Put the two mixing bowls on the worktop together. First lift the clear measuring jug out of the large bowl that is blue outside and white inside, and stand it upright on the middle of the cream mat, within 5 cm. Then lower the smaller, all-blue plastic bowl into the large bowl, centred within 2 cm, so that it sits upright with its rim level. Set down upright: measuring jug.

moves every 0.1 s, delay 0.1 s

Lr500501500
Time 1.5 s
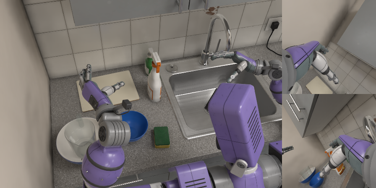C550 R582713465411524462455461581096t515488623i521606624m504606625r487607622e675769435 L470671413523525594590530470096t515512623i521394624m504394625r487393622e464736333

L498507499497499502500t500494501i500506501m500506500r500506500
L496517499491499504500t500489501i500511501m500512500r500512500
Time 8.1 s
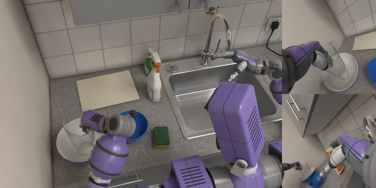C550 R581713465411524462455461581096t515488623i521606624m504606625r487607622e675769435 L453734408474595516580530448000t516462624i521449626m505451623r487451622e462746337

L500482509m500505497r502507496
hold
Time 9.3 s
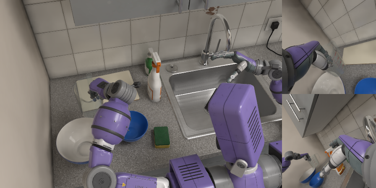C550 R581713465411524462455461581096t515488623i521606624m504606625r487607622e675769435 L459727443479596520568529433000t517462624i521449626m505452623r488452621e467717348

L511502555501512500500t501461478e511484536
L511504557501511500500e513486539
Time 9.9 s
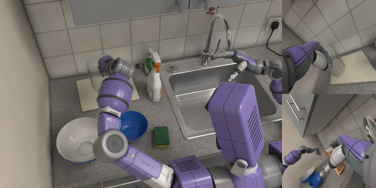C550 R582713465411524462455461581096t515488623i521606624m504606625r487607622e675769435 L464730477485596523551528418000t517462624i521449626m505451623r488451622e475708372

L502538526501505501500
L501538517
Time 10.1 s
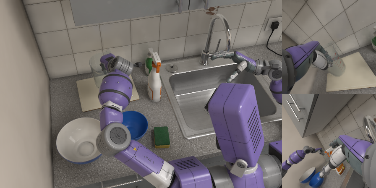C550 R581713465411524462455461581096t515488623i521606624m504606625r487607622e675769435 L465737485486596524546528416000t517462624i521449626m505451623r488451622e477709378

L500535509501501500500
L500529504501501500500
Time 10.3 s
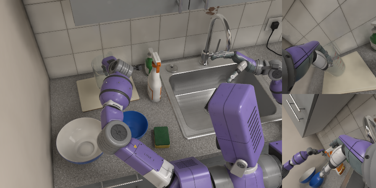C550 R582713465411524462455461581096t515488623i521606624m504606625r487607622e675769435 L466745489486596524544528415000t517462624i521449626m505451623r488451622e477712381

L501521501
L502516501
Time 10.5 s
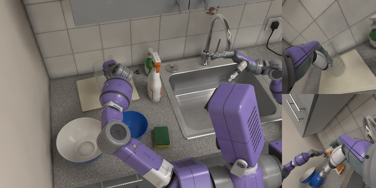C550 R581713465411524462455461581096t515488623i521606624m504606625r487607622e675769435 L466751490487596525544528415000t517462624i521449626m505451623r488451622e476713382

L502507501501500500500
hold
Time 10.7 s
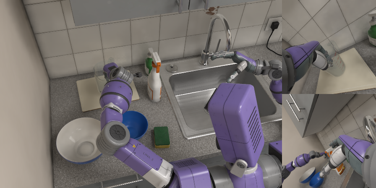C550 R581713465411524462455461581096t515488623i521606624m504606625r487607622e675769435 L466755490487596525544528415000t517462624i521449626m505451623r488451622e475714382

hold
Lt500462478m500504498
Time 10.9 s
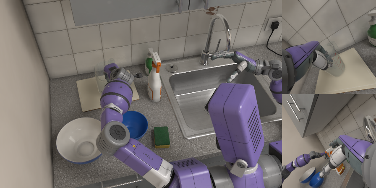C550 R582713465411524462455461581096t515488623i521606624m504606625r487607622e675769435 L466755490487596525544529415000t517461624i521449626m505452623r488452621e475715382

L500501500t499470485i497520490m500503498r501505497
Lt499489496i499507497m500501499r500502499
Lt500501500i500499500m500499500r500499500
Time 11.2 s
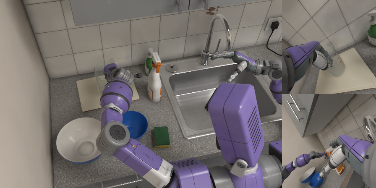C550 R582713465411524462455461581096t515488623i521606624m504606625r487607622e675769435 L466755490487596525544529415000t517462624i522449626m504451623r488451621e475715382

Lt500501500m500499500r500499500
Lt500502500i500499500m500498500r500498500
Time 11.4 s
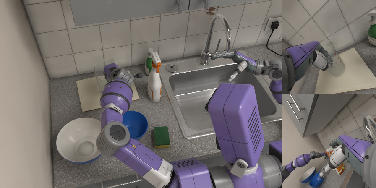C550 R582713465411524462455461581096t515488623i521606624m504606625r487607622e675769435 L466755490487596525544529415000t517462624i522448626m504451623r487451622e475715382

Lt499502500i500498500m500498500r500498500
Lt499506500i500494500m500494501r500493500
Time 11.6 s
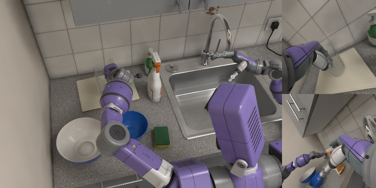C550 R582713465411524462455461581096t515488623i521606624m504606625r487607622e675769435 L466756490487596526544529415001t517464624i522446626m504450623r487450622e475715382

Lt498511500i500487499m500487502r501489500
Lt499514500i500479498m500482502r500485500
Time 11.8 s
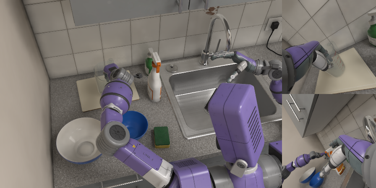C550 R582713465411524462455461581096t515488623i521606624m504606625r487607622e675769435 L466756490487596525544529415003t517465624i522445626m504449623r487449622e475715382

Lt499510500i499485499m500485501r500484500
Li499493500r500489500
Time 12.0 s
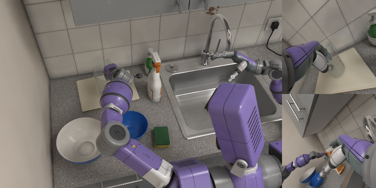C550 R582713465411524462455461581096t515488623i521606624m504606625r487607622e675769435 L466756490487596525544529415022t516473624i522434625m504437625r488439622e475715382

Lm500496500
L500498500i500502500r500498500
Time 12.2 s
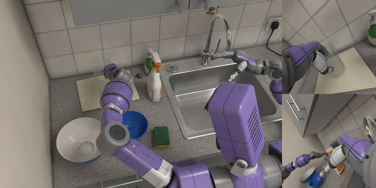C550 R582713465411524462455461581096t515488623i521606624m504606625r487607622e675769435 L466756490487596526544529415035t515478624i521426625m504430625r488430622e475715382

L500487499
L501474497e502494498
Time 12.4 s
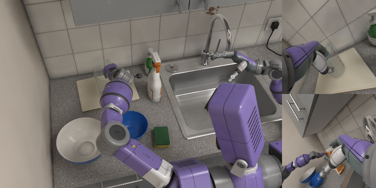C550 R582713465411524462455461581096t515488623i521606624m504606625r487607622e675769435 L466756490487596526544529415036t515479624i521427625m504428625r488428622e475715382

L506465492500498500500e503490494
L511467484500495500500e503486490
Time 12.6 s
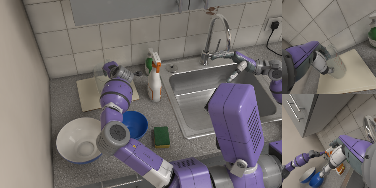C550 R581713465411524462455461581096t515488623i521606624m504606625r487607622e675769435 L466750490487596526544529415036t515479624i521428625m504428625r488428622e476713381

L521479473500490501500e501485483
L528496463500485502500
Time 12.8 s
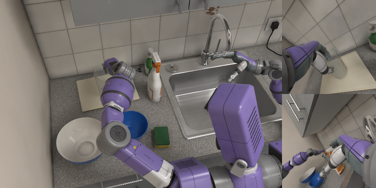C550 R581713465411524462455461581096t515488623i521606624m504606625r487607622e675769435 L468743487486596525547529416036t515479624i521428625m504428625r488428622e476711379

L533508459500483502500
L535512458500482502500
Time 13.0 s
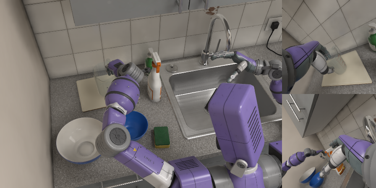C550 R582713465411524462455461581096t515488623i521606624m504606625r487607622e675769435 L474742480482595524554530421036t515479624i521428625m504428625r488428622e476708375

L535513458500482502500e507488496
L535514459500483502500
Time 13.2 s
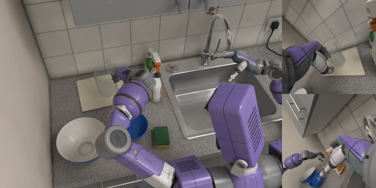C550 R582713465411524462455461581096t515488623i521606624m504606625r487607622e675769435 L481744471478595522563531429036t515479624i521428625m504428625r488428622e477705372

L534516459500483501500
L533517460500484501500
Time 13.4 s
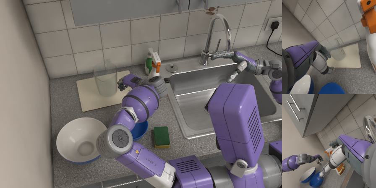C550 R581713465411524462455461581096t515488623i521606624m504606625r487607622e675769435 L488747462474594520571533438036t515479624i521428625m504428625r488428622e479703372

L531518460499484501500
L529518461499485501500e517488515
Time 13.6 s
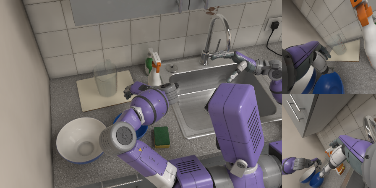C550 R581713465411524462455461581096t515488623i521606624m504606625r487607622e675769435 L495750454471594518578534447036t515479624i521428625m504428625r488428622e482699373

L526518465499487501500
L523518469499489501500
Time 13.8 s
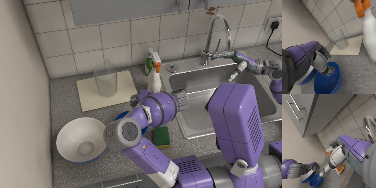C550 R582713465411524462455461581096t515488623i521606624m504606625r487607622e675769435 L501753445468594515583535456036t515479624i521428625m504428625r488428622e485696376

L519516474499491501500
L516514478499493500500
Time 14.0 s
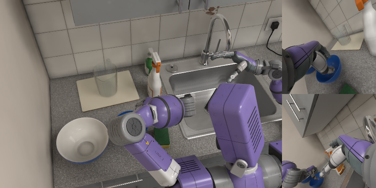C550 R581713465411524462455461581096t515488623i521606624m504606625r487607622e675769435 L506757439466593513585536462036t515479624i521428625m504428625r488428622e489694379

L509508487499496500500
hold
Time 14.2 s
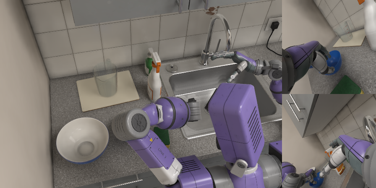C550 R582713465411524462455461581096t515488623i521606624m504606625r487607622e675769435 L509760434465593511587536467036t515479624i521428625m504428625r488428622e492693382

hold
hold
